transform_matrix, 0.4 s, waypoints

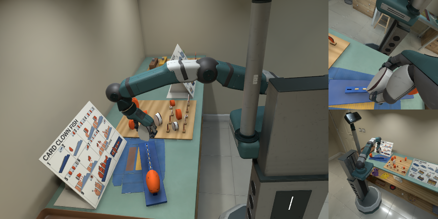R 51 584 1010, 27 14 -95, -30 -93 -22, 51, tips 15 13 125, 23 79 126, 6 79 126. Base. Camera -794 405 1637, 85 8 -52, 4 -99 -9
matrix: 0.915 -0.305 0.266 0.051 -0.349 -0.927 0.138 0.584 0.204 -0.219 -0.954 1.010; gripper: 0.051; thumb: 0.015 0.013 0.125; index: 0.023 0.079 0.126; middle: 0.006 0.079 0.126
base: 0.000 0.000 0.000

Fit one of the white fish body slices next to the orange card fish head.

matrix: 0.915 -0.306 0.265 0.050 -0.350 -0.927 0.138 0.584 0.203 -0.219 -0.954 1.011; gripper: 0.037; thumb: 0.015 0.027 0.123; index: 0.023 0.073 0.125; middle: 0.006 0.070 0.124
base: 0.043 0.005 0.218
